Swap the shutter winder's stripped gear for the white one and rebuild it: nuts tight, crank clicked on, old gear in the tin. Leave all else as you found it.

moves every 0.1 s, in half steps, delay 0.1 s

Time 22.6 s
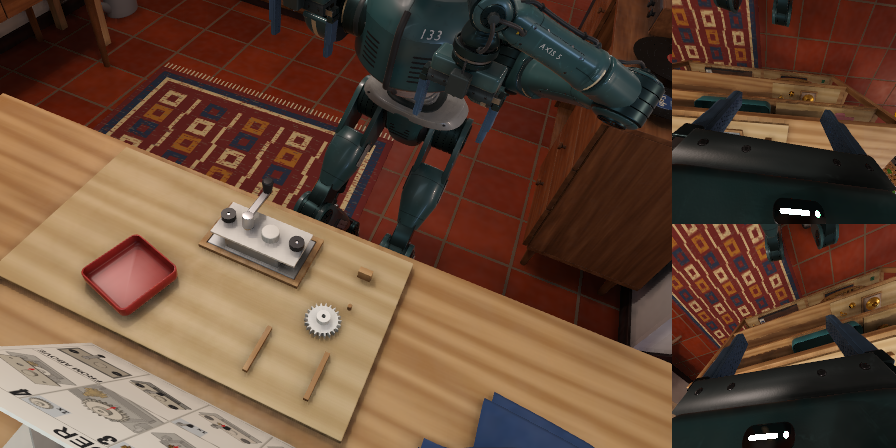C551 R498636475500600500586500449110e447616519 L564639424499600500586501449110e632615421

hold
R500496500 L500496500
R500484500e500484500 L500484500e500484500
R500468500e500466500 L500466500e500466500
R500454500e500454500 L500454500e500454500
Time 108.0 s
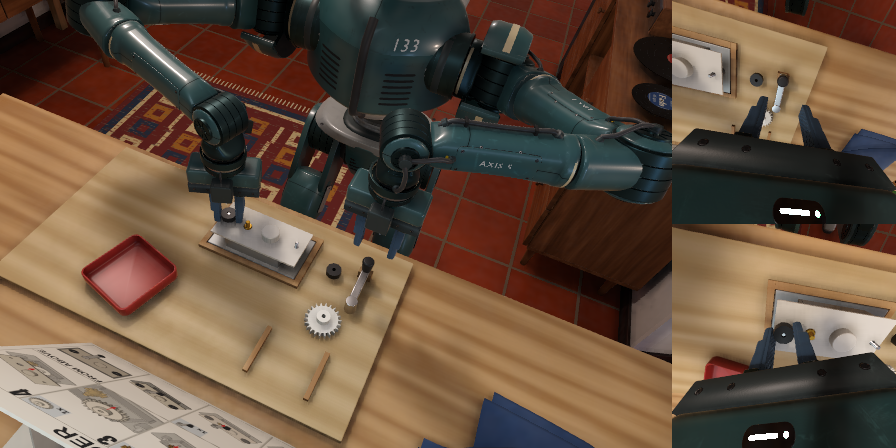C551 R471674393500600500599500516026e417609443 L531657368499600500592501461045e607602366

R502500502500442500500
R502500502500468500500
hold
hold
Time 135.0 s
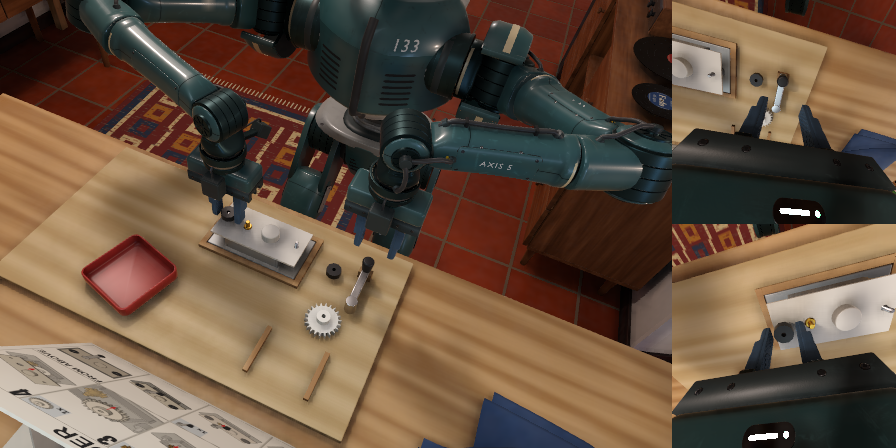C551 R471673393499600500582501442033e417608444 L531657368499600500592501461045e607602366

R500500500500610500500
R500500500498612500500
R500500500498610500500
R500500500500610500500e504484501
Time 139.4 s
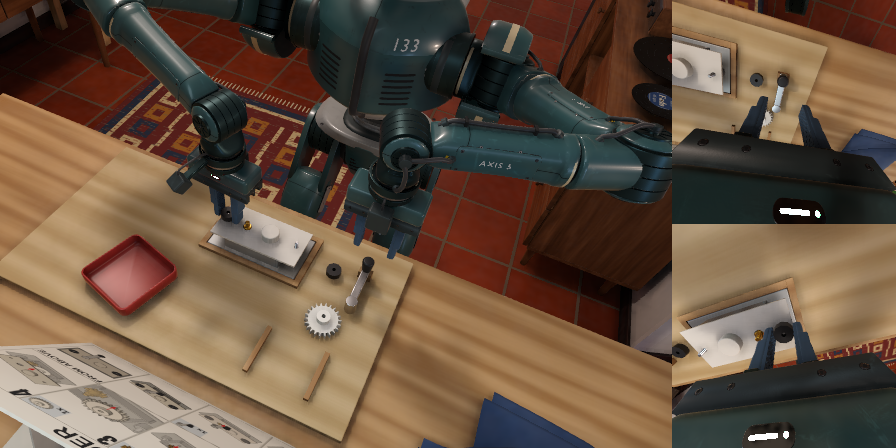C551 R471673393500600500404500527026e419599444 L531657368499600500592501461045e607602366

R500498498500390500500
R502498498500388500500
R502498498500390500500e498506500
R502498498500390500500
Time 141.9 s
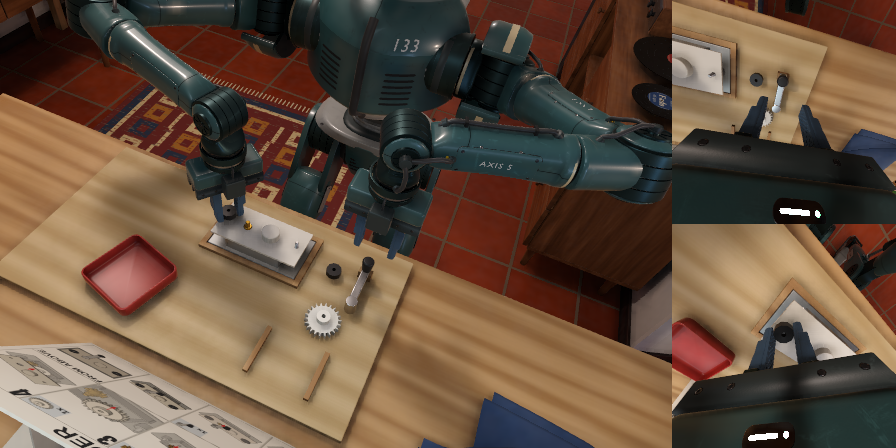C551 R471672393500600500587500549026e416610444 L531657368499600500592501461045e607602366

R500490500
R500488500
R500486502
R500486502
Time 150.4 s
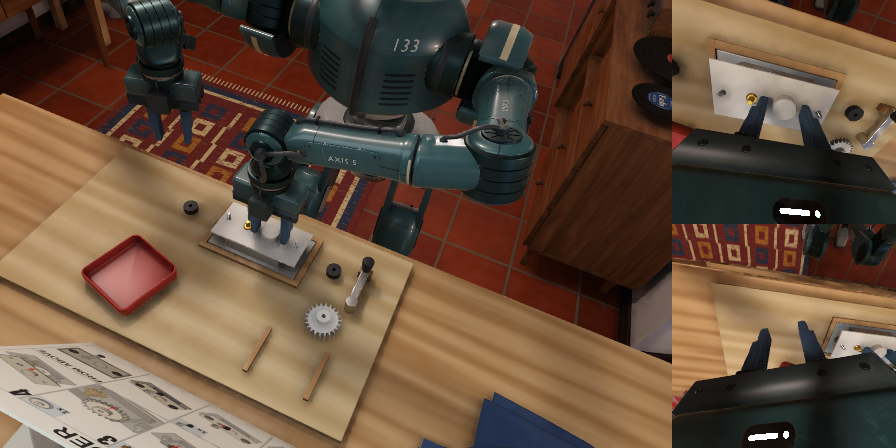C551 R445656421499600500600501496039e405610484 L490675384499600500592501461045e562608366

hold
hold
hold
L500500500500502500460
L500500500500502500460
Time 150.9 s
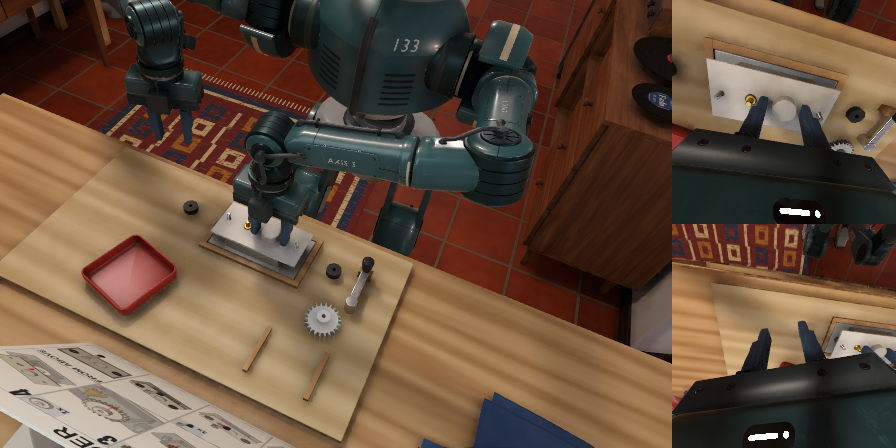C551 R445656421499600500600501496039e405610484 L490676384499600500592501461045e562608366

L500500500500500500460
L500500500500498500465
hold
hold
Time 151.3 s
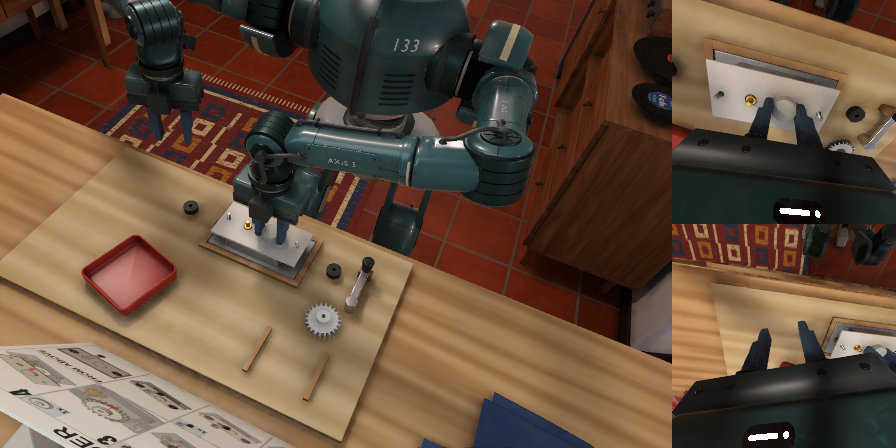C551 R445656421499600500600501496039e405610484 L490676384499600500592501461030e562608366

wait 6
L500498500
L500496500
L500494500
L500492498
L500492500
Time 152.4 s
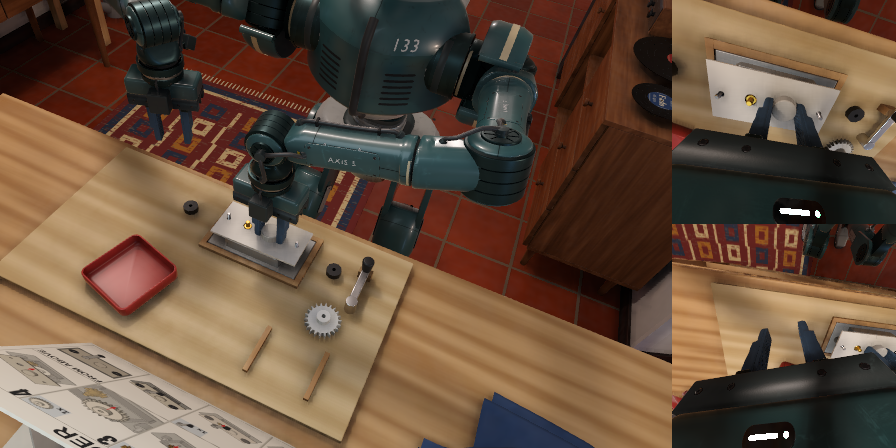C551 R445656421499600500600501496039e405610484 L490675384499600500592501461030e562607366

L500492500
L502494500
L500494500
hold
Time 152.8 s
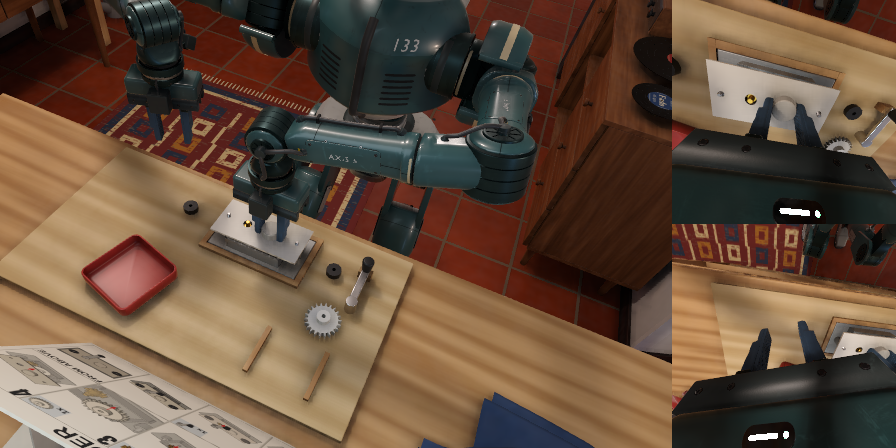C551 R445656421499600500600501496039e405610484 L490673384499600500592501461030e562607366

hold
hold
L500498500
L500496500
L500492498
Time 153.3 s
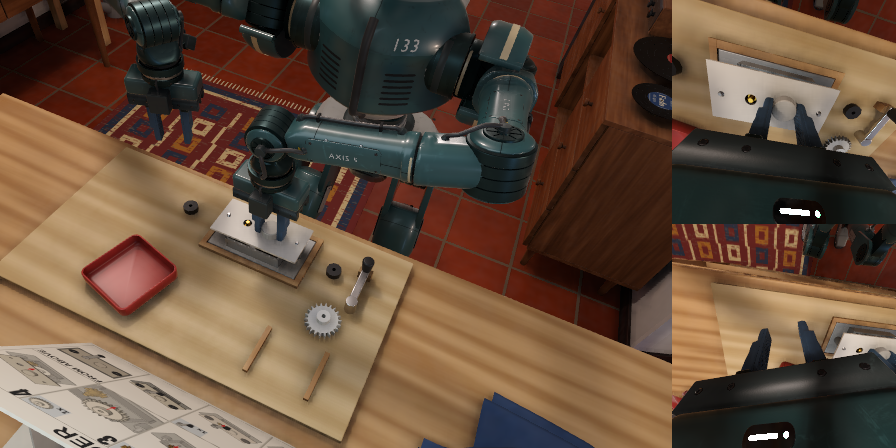C551 R445656421499600500600501496039e405610484 L490673384499600500592501461030e562606366

L500490498
L500490500
L500490502
L500490502
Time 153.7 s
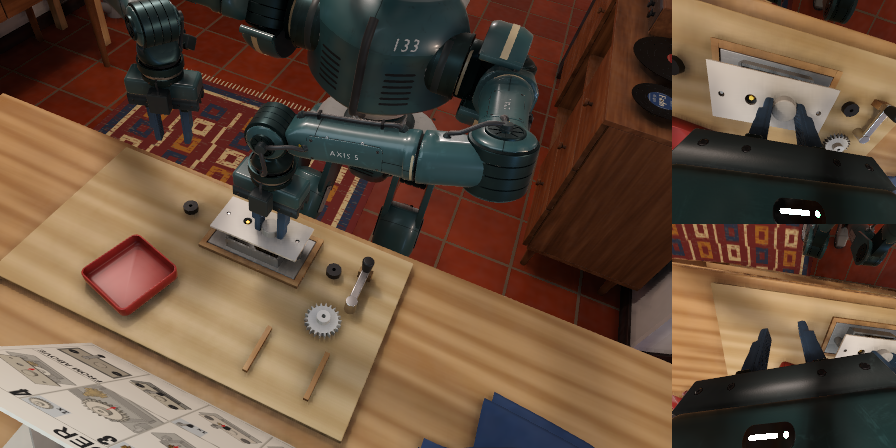C551 R445656421499600500600501496039e405610484 L490671384499600500592501461030e562606367

L500492500
L500496500
hold
hold
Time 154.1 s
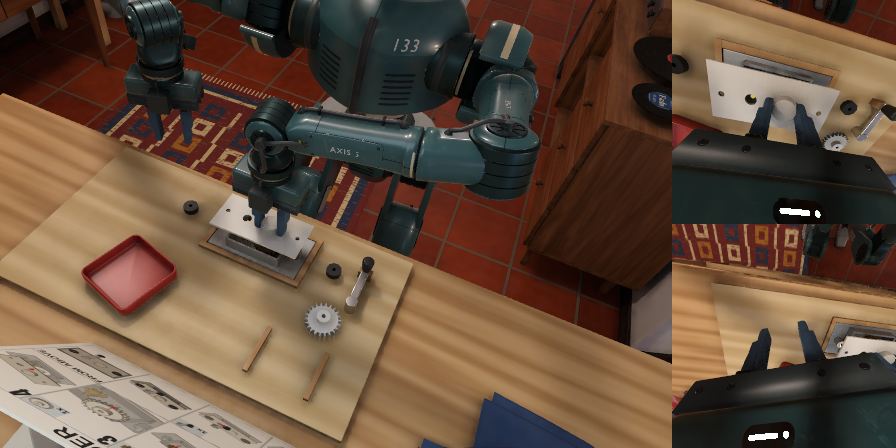C551 R445656421499600500600501496039e405610484 L490670384499600500592501461030e562605367

L500482500
L504466499e507478504
L529462490e531476497
L556470479e560482488
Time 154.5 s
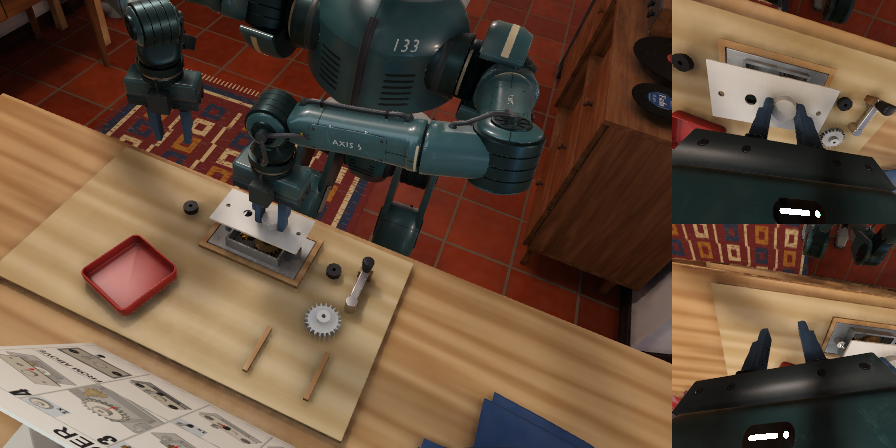C551 R444656422500600500600500496039e405610484 L492664384499600500592501461030e565602367

L574482469e577492484
L581494466e585498486
L581498466e584502489
L581498466e583504495
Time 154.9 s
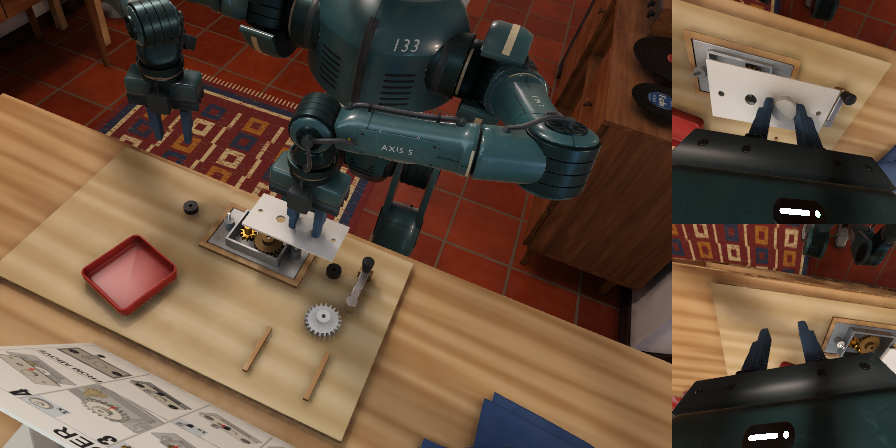C551 R445656421500600500600500496039e405610484 L508662377499600500592501461030e583601364

L579500468e582506499
L580502468e583508504
L581500466e584510508
L579498464e581510513
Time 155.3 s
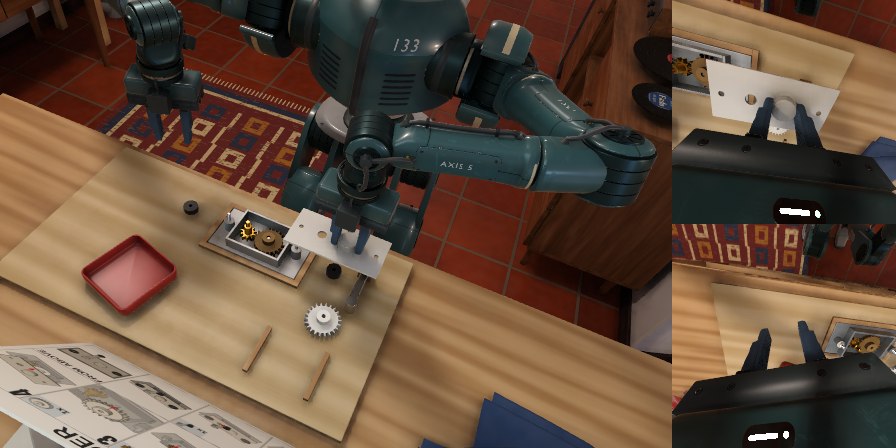C551 R445656421500600500600500496039e405610484 L526662370499600500592501461030e601603365

L578498461e578512517
L578498461e577516521
L579500464e574512526
L579500466
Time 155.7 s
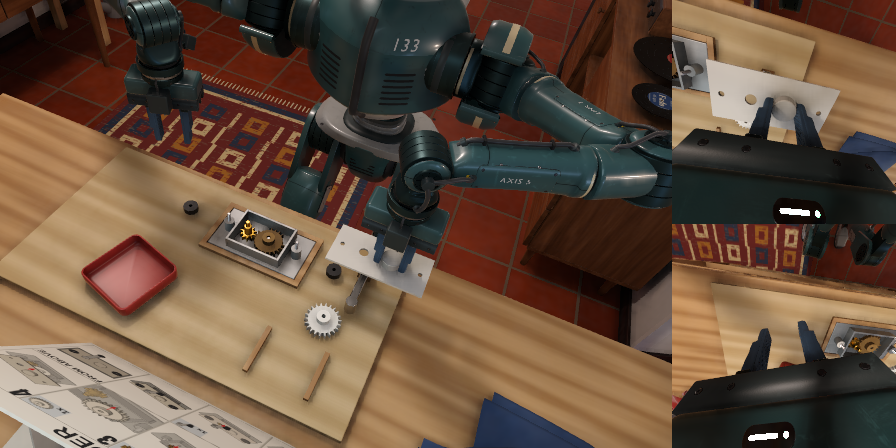C551 R445656421500600500600500496039e405610484 L543662362499600500592501461030e618606369

L579498466
L579498464
L579500466
L577500467
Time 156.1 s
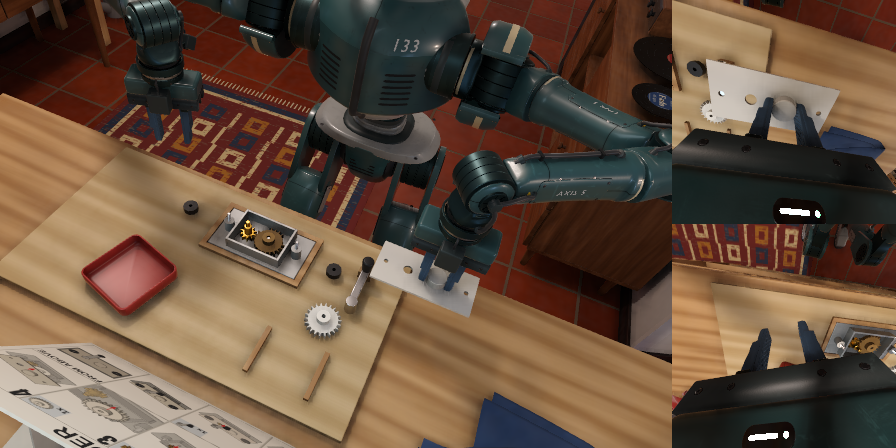C551 R445656421499600500600501496039e405610484 L559662355499600500592501461030e632610377

L577500467
L575500467
L563502475
L547502481
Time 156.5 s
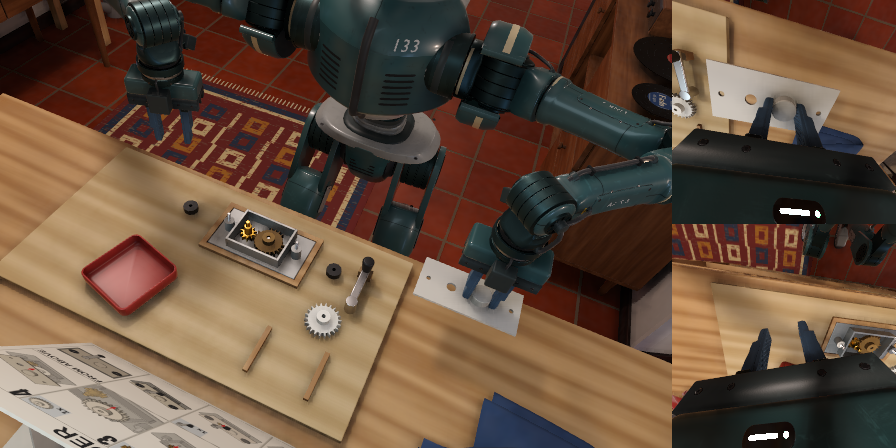C551 R445656421499600500600501496039e405610484 L575662349499600500592501461030e641614384

L526500491
L509500498
hold
hold
R513500488500504500500
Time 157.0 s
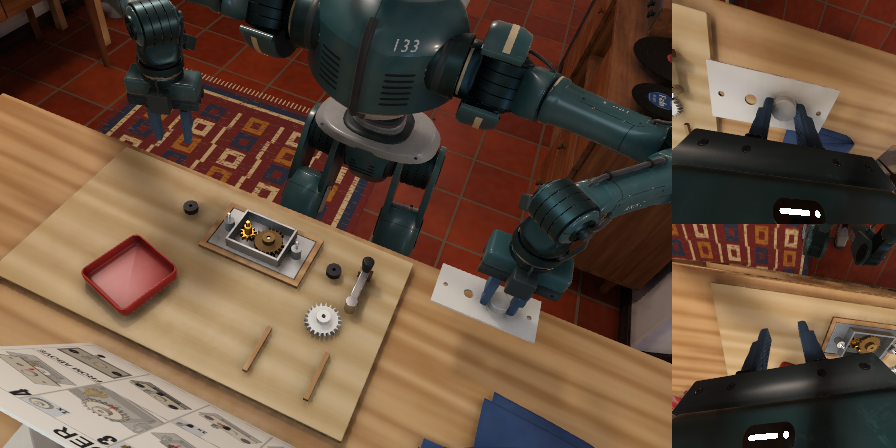C551 R445656421499600500600501496039e405610484 L578662348499600500592501461030e643615386

R527502477500506500500
R542502464500510500500
R554502456498512500500
R560502451498514500500e518470424
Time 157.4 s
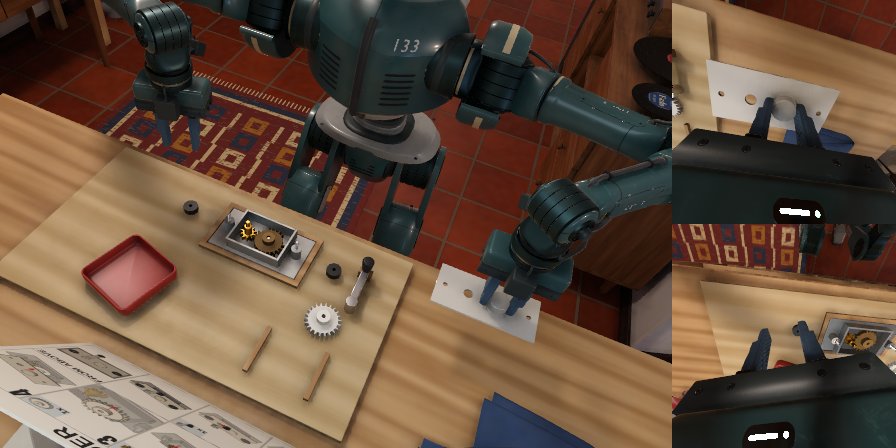C551 R451656416499600500600501490039e406607473 L578662348499600500592501461030e643615386

R560502449500514500500
R560502447500514498500
R560506447500514498500
R560506449498514500500
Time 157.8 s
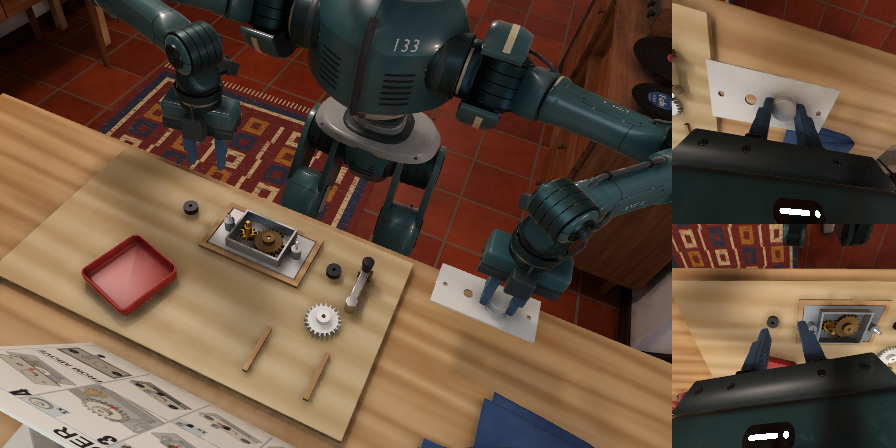C551 R464657405500600501598500480039e412602456 L578662348499600500592501461030e643615386

R560504451498514500500
R559502453500514500500
R559502453500514500500e544484438
R559506453498514500500e548486441
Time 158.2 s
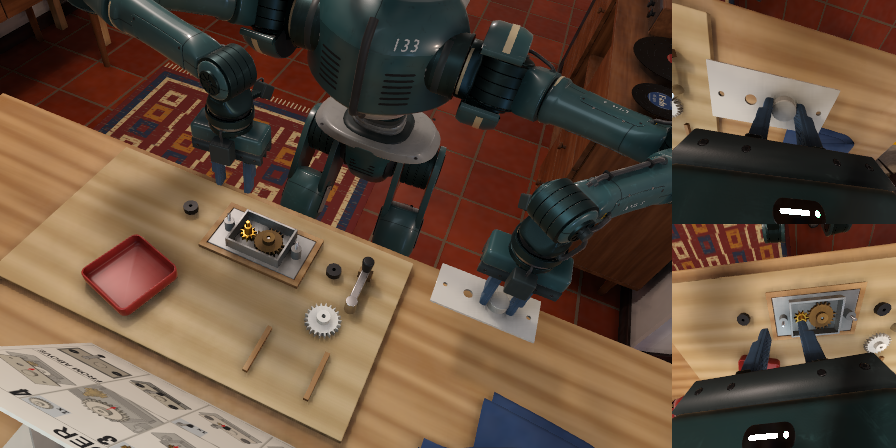C551 R477658395499600501595501470039e421600441 L578662348499600500592501461030e643615386

R559512455498514500500
R546532465500512500500
R532552476500508500500
R515554487
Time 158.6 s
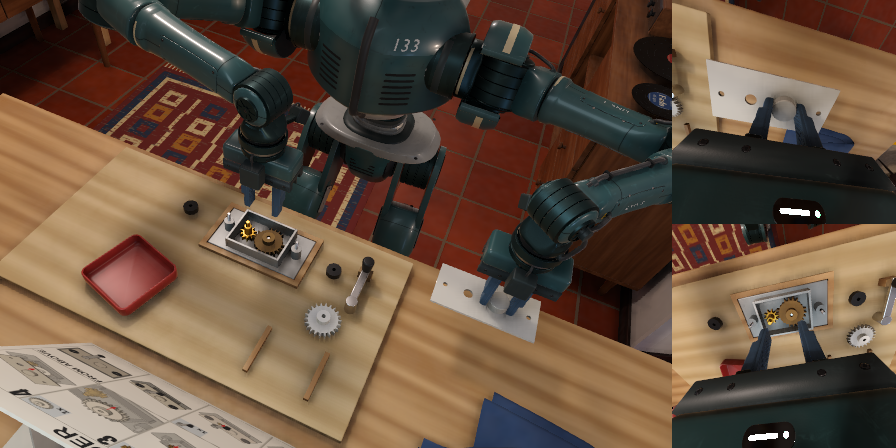C551 R488661387499600501592501462039e428600432 L578662348499600500592501461030e643615386

R505542495
R500524500
hold
hold
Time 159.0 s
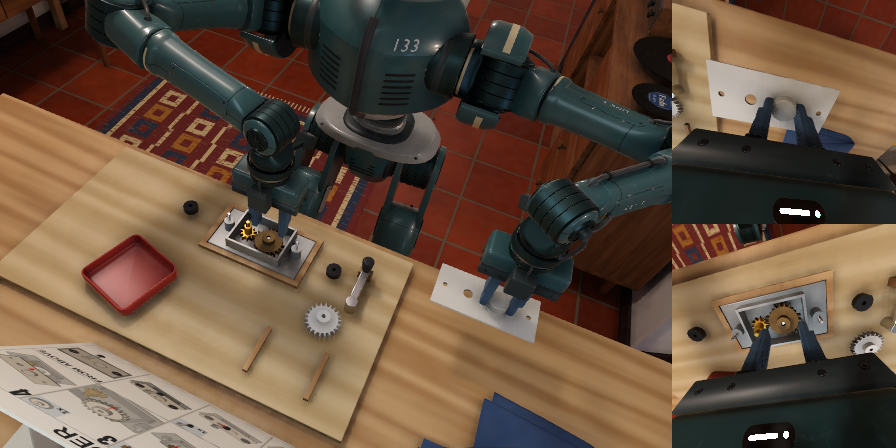C551 R490670385499600501592501461039e430604429 L578662348499600500592501461030e643615386

hold
hold
R498498500
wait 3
R500504500500500500497
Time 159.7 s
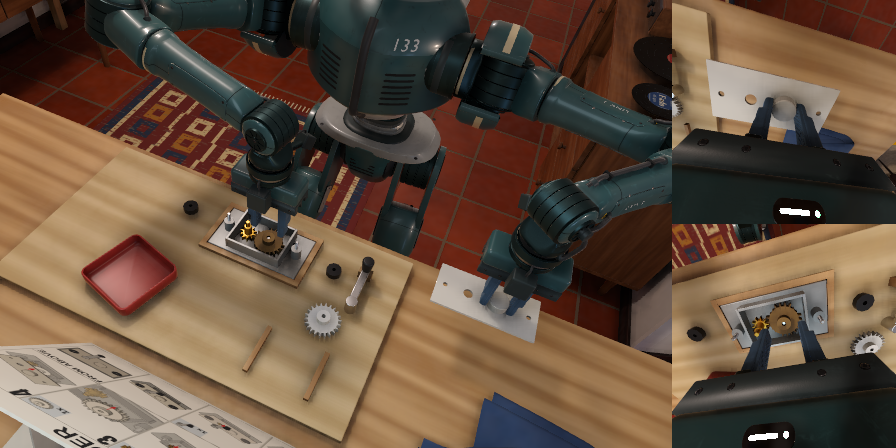C551 R489670385499600500592501461039e430604429 L578662348499600500592501461030e643615386

R500510498
R500520498500500500495
R500524500
R500526500
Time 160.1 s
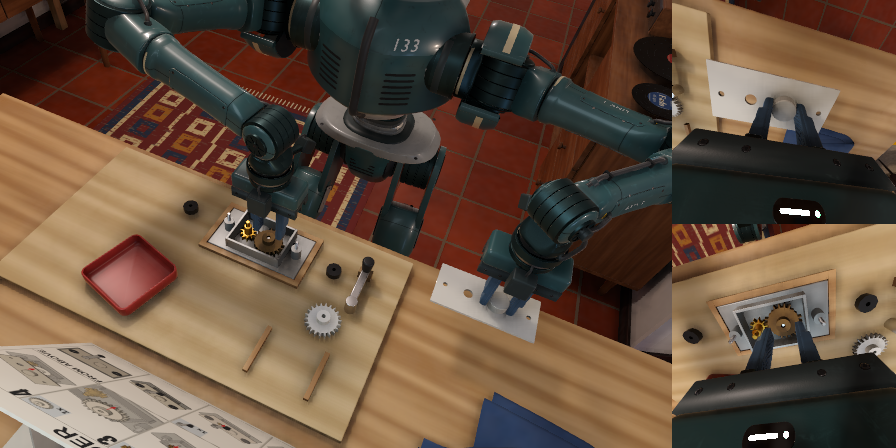C551 R489673385499600500592501461031e430606429 L578662348499600500592501461030e643615386

R502526500
R500520500
R498514500
hold
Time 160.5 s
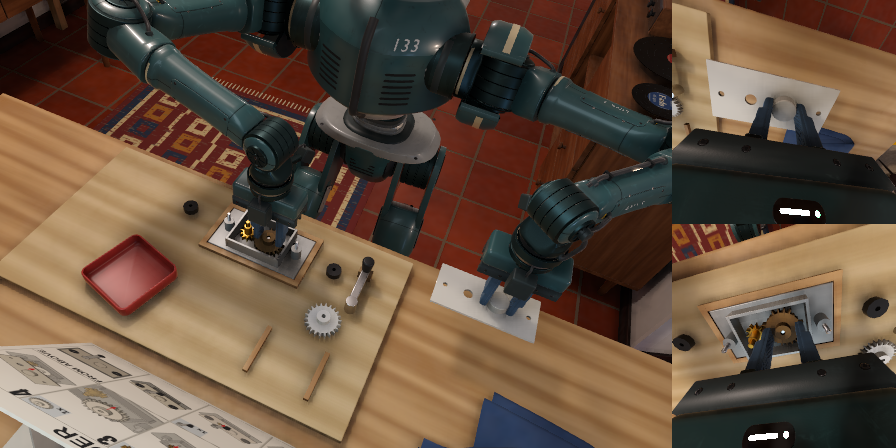C551 R489678385499600500592501461031e430608428 L578662348499600500592501461030e643615386

R500502500
hold
hold
R500500500500500500469
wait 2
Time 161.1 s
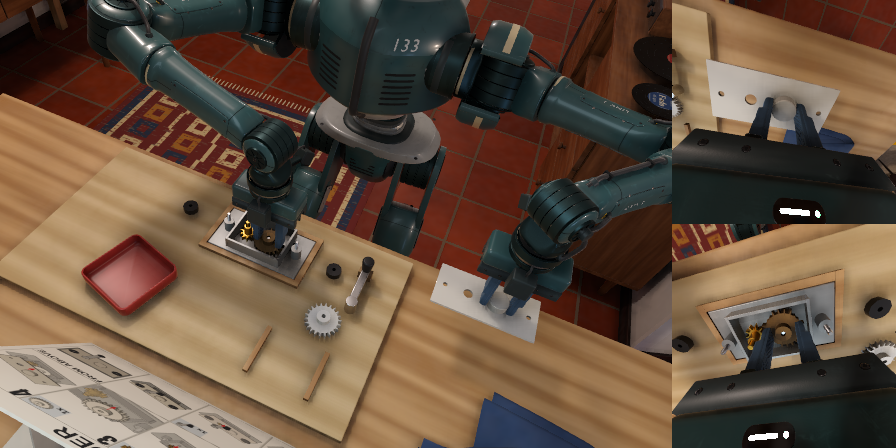C551 R489678385499600500592501461028e430608428 L578662348499600500592501461030e643615386

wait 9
R500498500
hold
R500496500
R500494500
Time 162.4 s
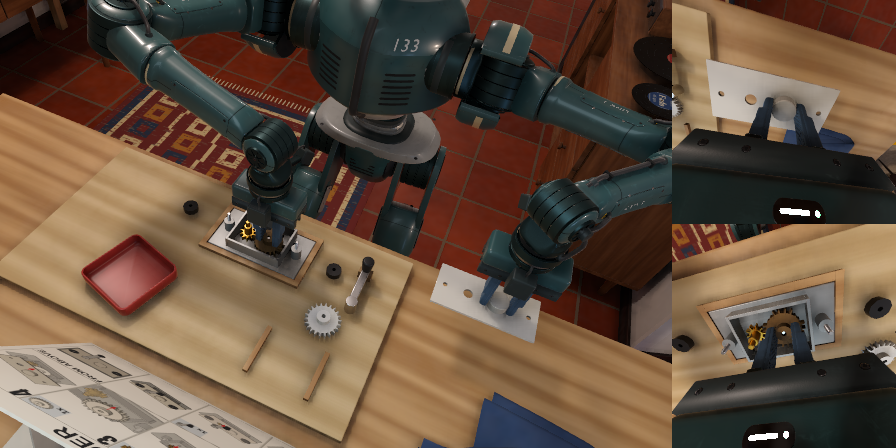C551 R489678385499600500592501461021e430608428 L578662348499600500592501461030e643615386

R500492500
R500494500
R500494498
Re502492500
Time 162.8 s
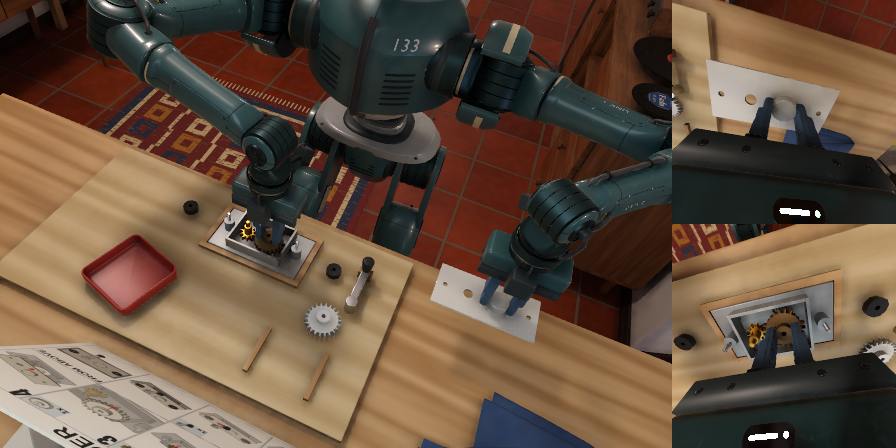C551 R489676385499600500592501461021e430607428 L578662348499600500592501461030e643615386

hold
R500498500
hold
hold
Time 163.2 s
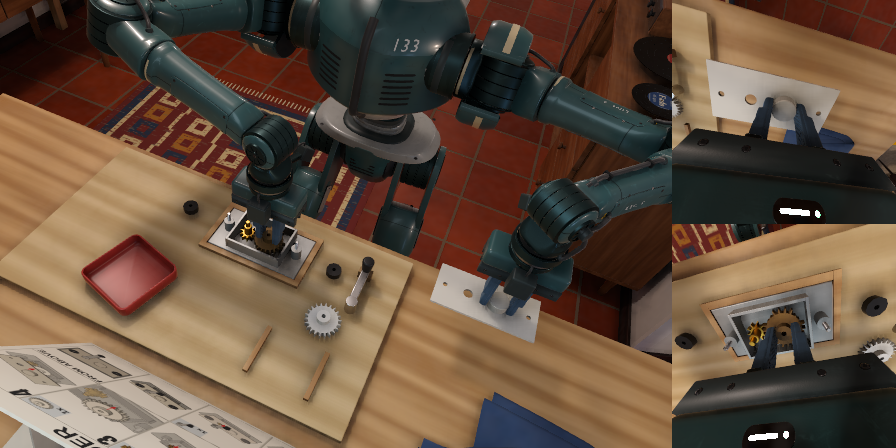C551 R489676385499600500592501461021e430606428 L578662348499600500592501461030e643615386

R500498500
R500494500
R500490500
R500488500
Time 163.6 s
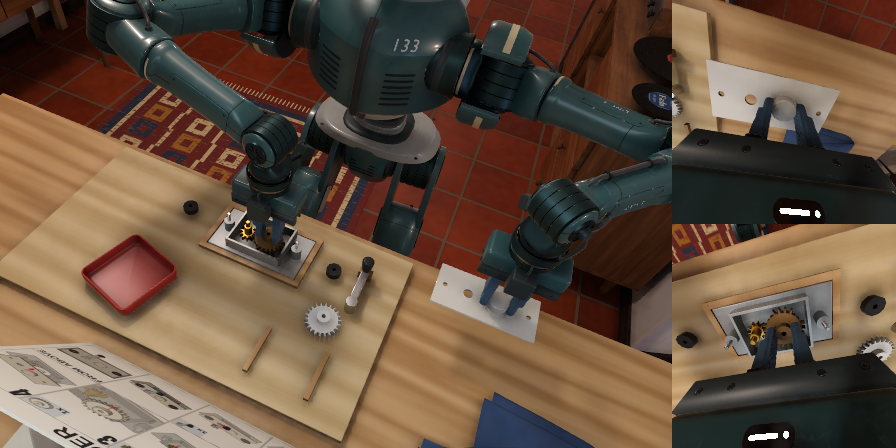C551 R489675385499600500592501461021e430606428 L578662348499600500592501461030e643615386

R500488498
R500488498
R502490500
R500492500
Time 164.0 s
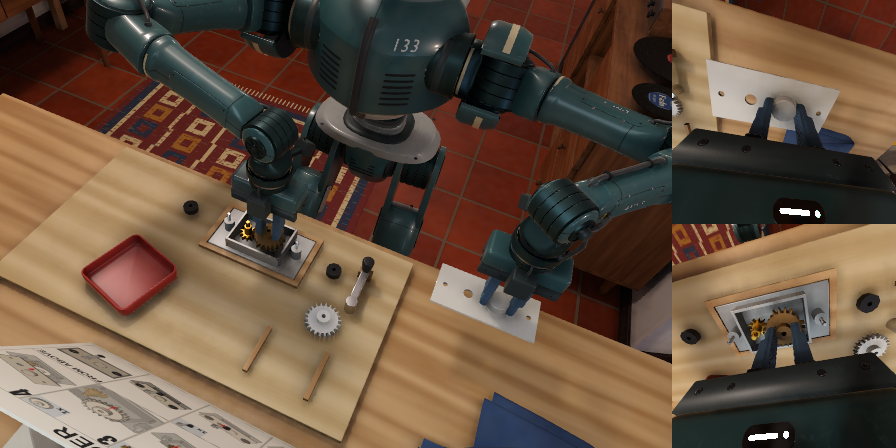C551 R489672385499600500592501461021e430605429 L578662348499600500592501461030e643615386

R500494500
R500498500
hold
hold
hold
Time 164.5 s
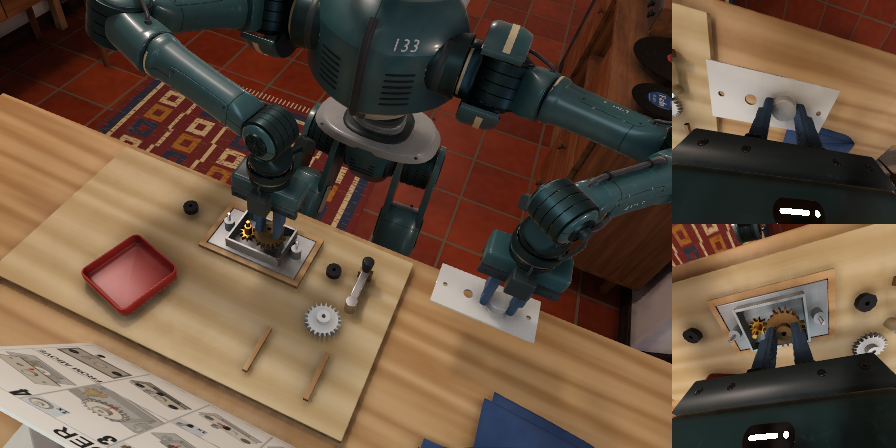C551 R489672385499600500592501461021e430605429 L578662348499600500592501461030e643615386

R500482500
R496464499
R481454494
R462458488
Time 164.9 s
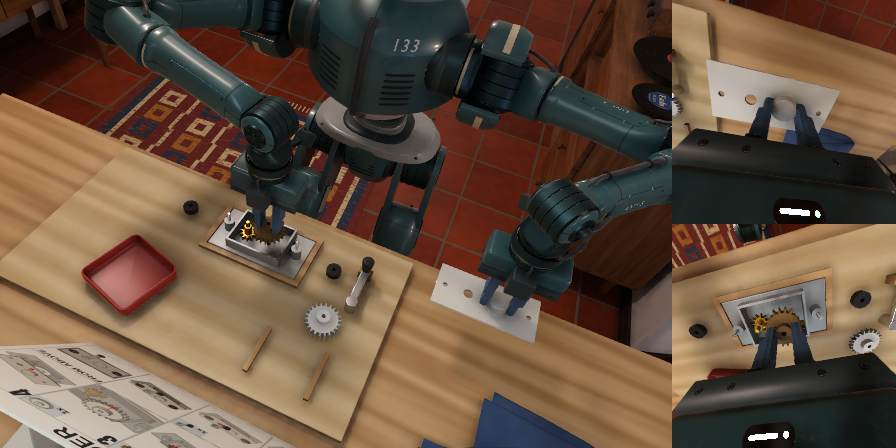C551 R488666385499600500592501461021e429602430 L578662348499600500592501461030e643615386

R443472482
R431490477
R424500473500500500500
R422502471e479508522
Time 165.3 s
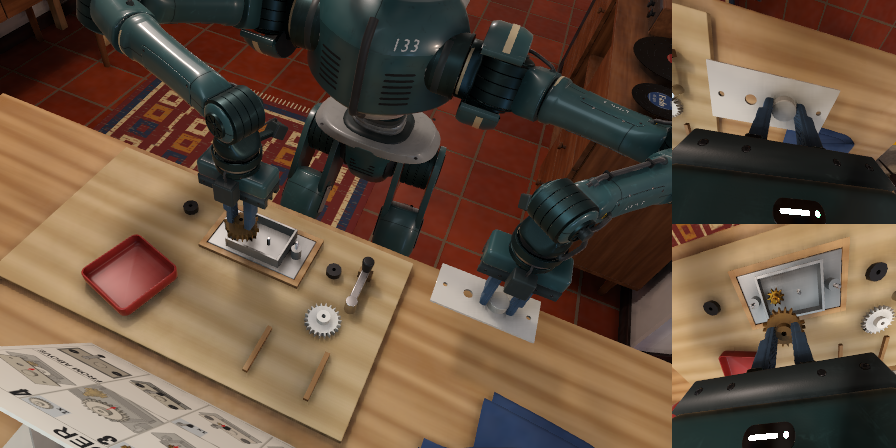C551 R474662380500600500592500461021e424603435 L578662348499600500592501461030e643615386

R424500471e484504519
R428500474e486504516
R426500474
R422500473
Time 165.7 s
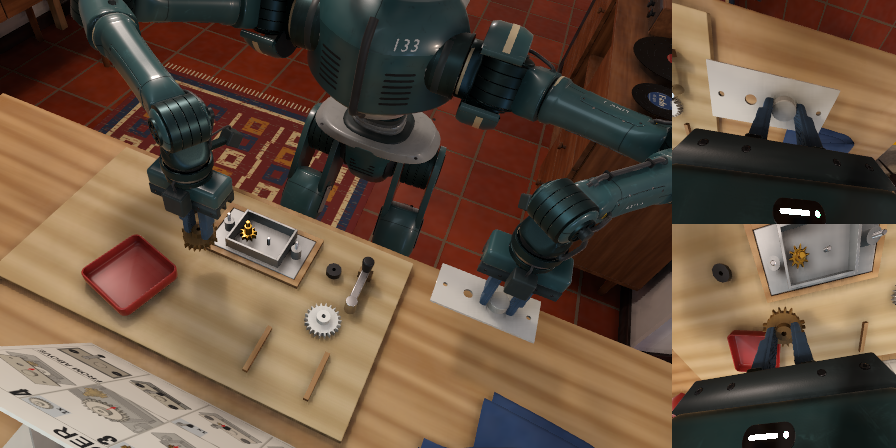C551 R458662374500600500592500461021e421604439 L578662348499600500592501461030e643615386

R423502475
R427502476
R428506474
R432512473
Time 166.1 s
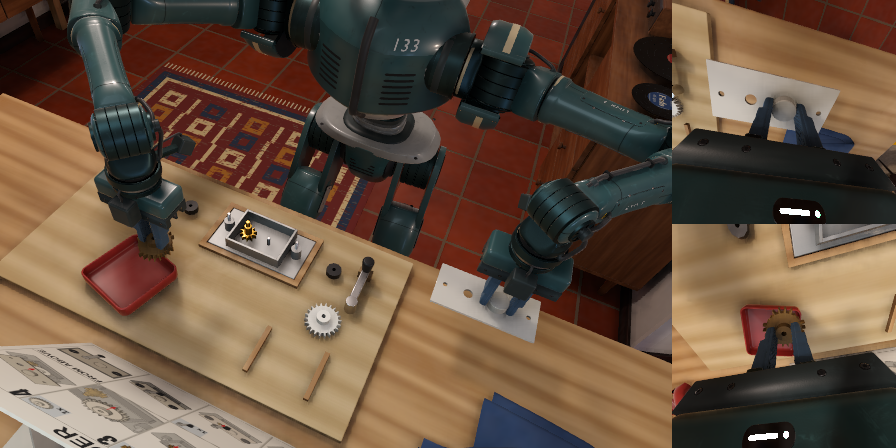C551 R442663368500600500592500461021e420607440 L578662348499600500592501461030e643615386

R457524483
R483530492
R498522500
hold
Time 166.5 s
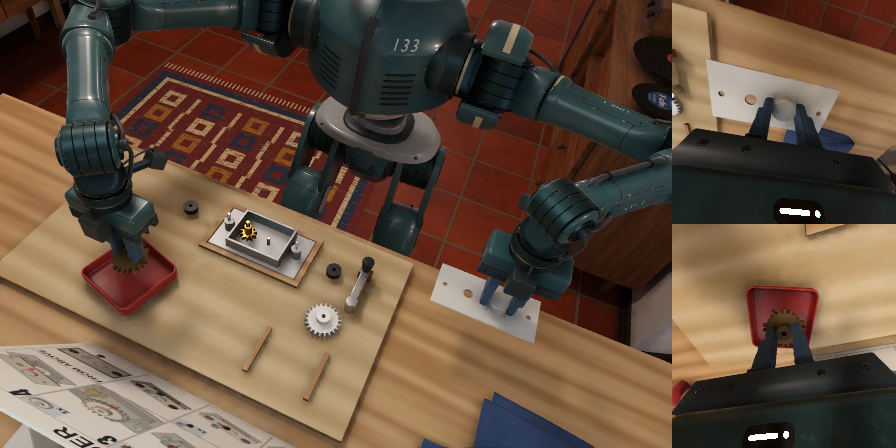C551 R437668366500600500592500461021e420610439 L578662348499600500592501461030e643615386

hold
hold
R500506500
R500514500
R500522500
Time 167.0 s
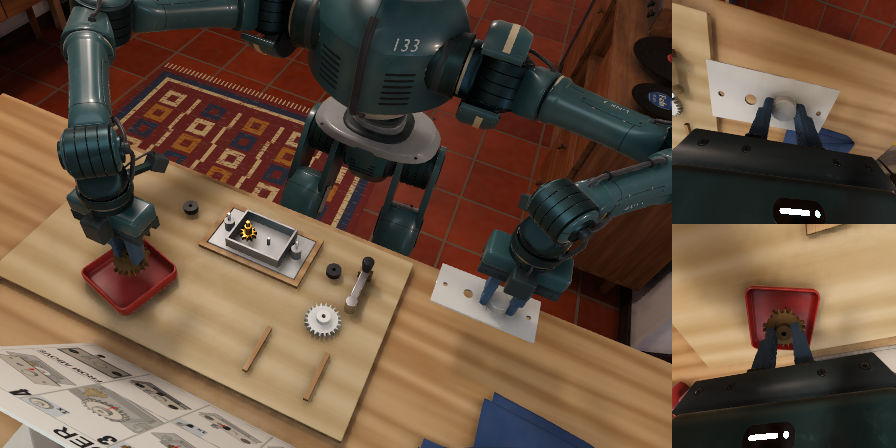C551 R437670366500600500592500461021e420610439 L578662348499600500592501461030e643615386

R502524500
R502528498
R500528498
R498524498
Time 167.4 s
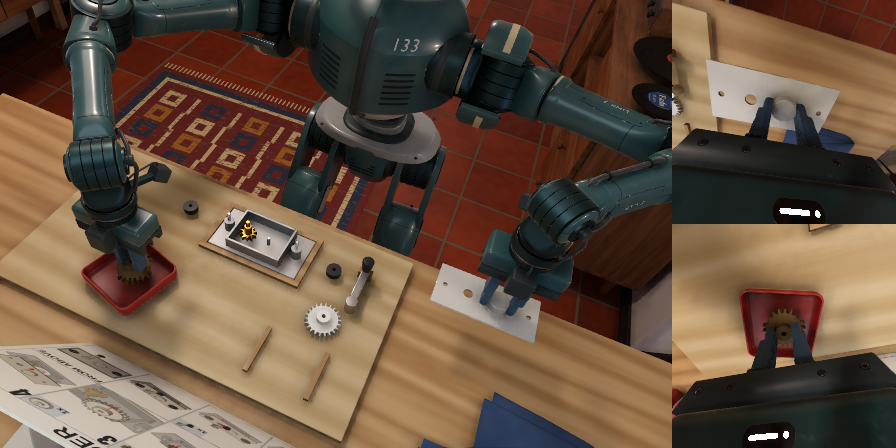C551 R437675366500600500592500461021e420613438 L578662348499600500592501461030e643615386

R498516500
R500508500
hold
hold
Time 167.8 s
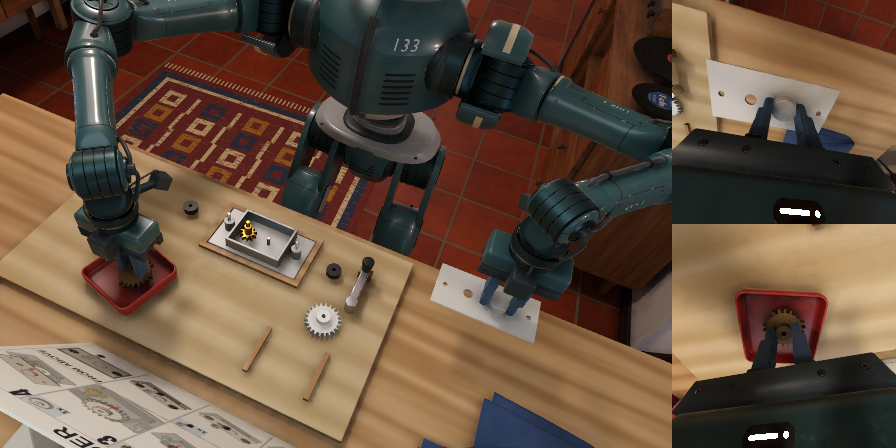C551 R437678366500600500592500461021e420614438 L578662348499600500592501461030e643615386

R500500500
R500502500
R500506500
R502508500
R502506502
R502504502
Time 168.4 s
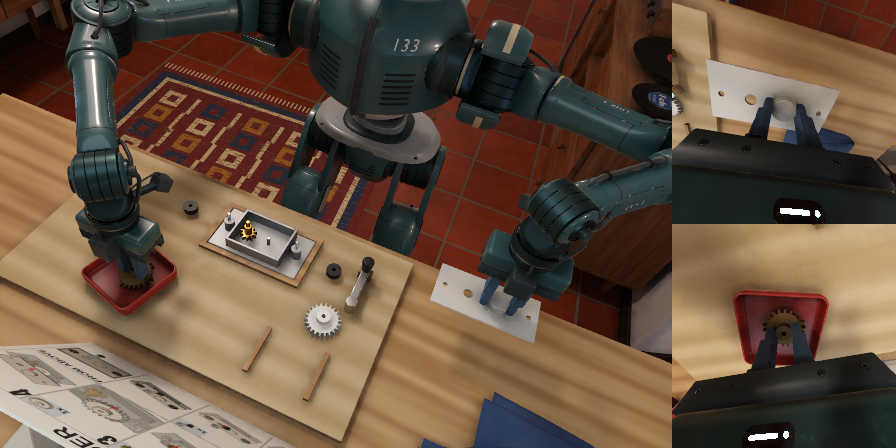C551 R437679366500600500592500461021e420615438 L578662348499600500592501461030e643615386

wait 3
R500504500
hold
R498506500
hold
hold
R500506500500500500514
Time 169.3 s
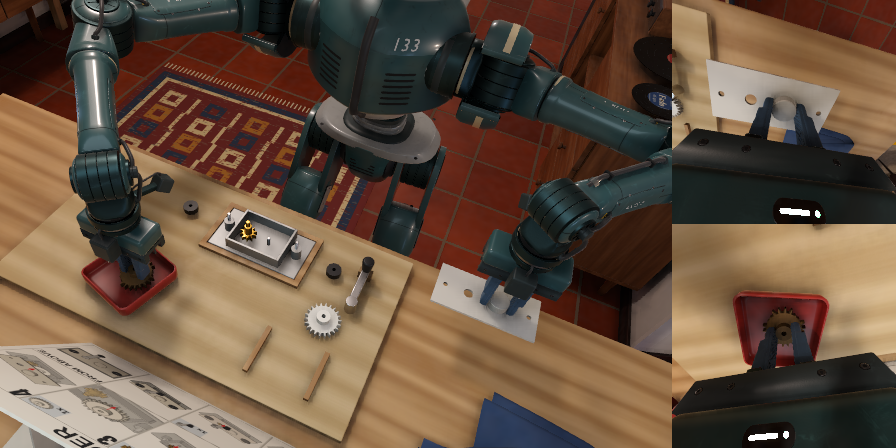C551 R437679366499600500592501461021e420615438 L578662348499600500592501461030e643615386

R500506500500500500512
hold
hold
hold
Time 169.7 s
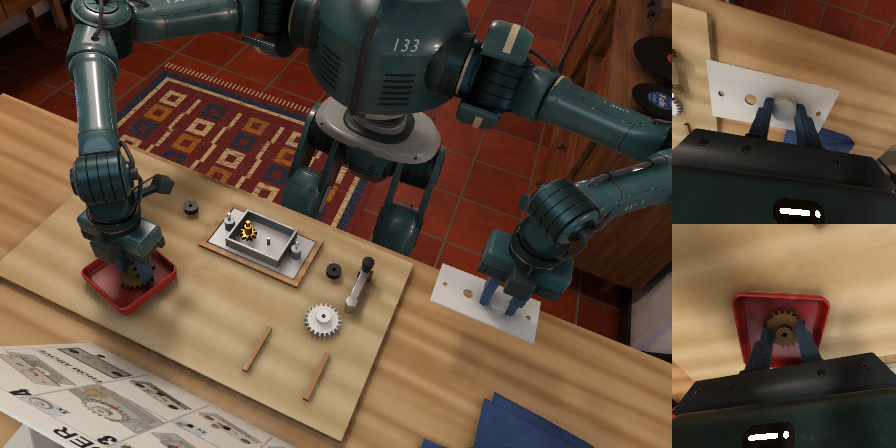C551 R437680366499600500592501461033e420615438 L578662348499600500592501461030e643615386

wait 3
R500482500
R500460500e501476504
R502436500e503464505
R509426498
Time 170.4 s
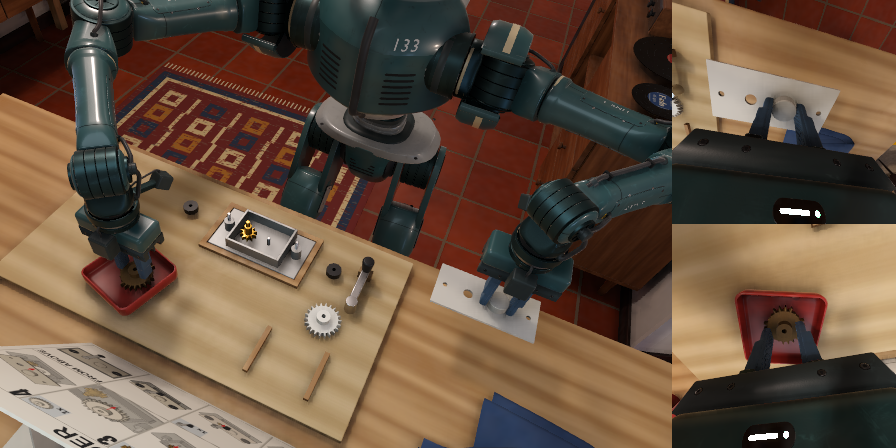C551 R437674366499600500592501461033e420611438 L578662348499600500592501461030e643615386

R533440491
R559462484
R576484481
R580496480
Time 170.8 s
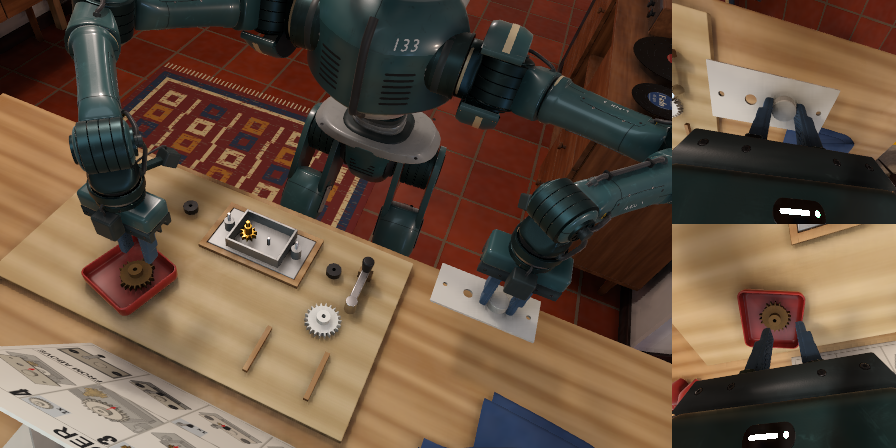C551 R446663364499600500592501461033e424607434 L578662348499600500592501461030e643615386

R582502481
R582500479
R582500481
R582500481e544492466
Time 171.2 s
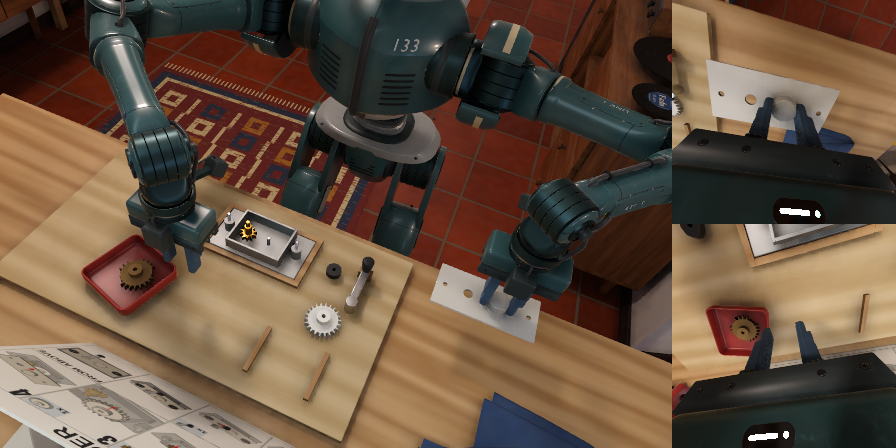C551 R463663360499600500592501461033e432606426 L578662348499600500592501461030e643615386

R584500481
R586500480
R584502481
R583502483
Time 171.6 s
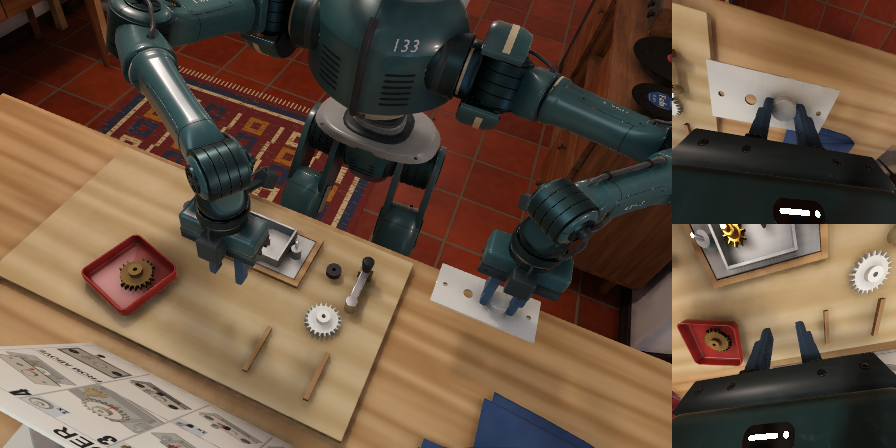C551 R481663356499600501592501461033e444606418 L578662348499600500592501461030e643615386

R583498483
R583496483
R584498481
R582502481
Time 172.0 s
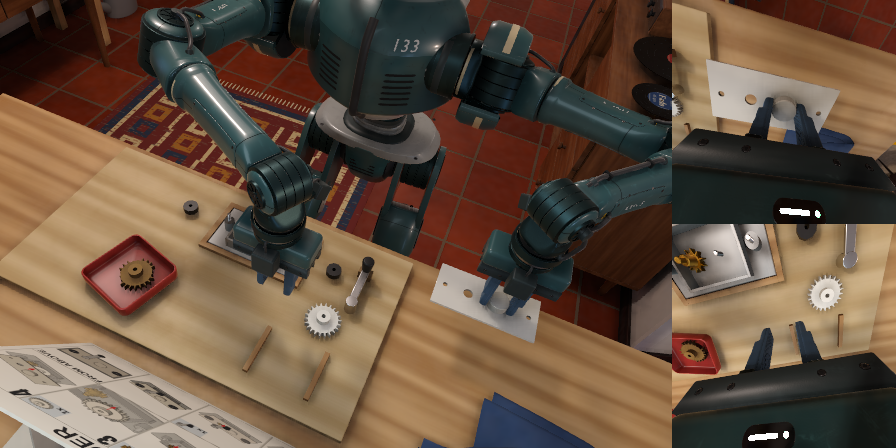C551 R499663352499600501592501461033e457606412 L578662348499600500592501461030e643615386

R571518483
R558534486
R532544493
R511542498
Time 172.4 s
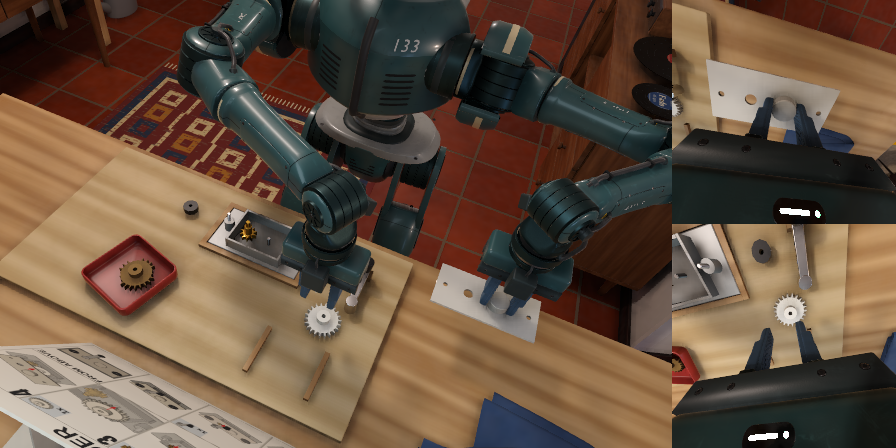C551 R513668349499600501592501461033e469610409 L578662348499600500592501461030e643615386

R500528502
hold
hold
hold
